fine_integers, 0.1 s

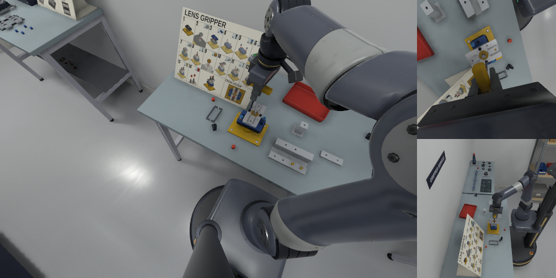R 385 227 211, 0 0 -100, -99 16 0, 17. Base. Head 30 64. Camera -6 185 611, 38 22 -90, 50 -87 0
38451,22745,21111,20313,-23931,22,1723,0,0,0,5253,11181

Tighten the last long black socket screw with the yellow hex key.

38449,22704,21262,24924,-19072,34,0,-5,16,1,5230,11170
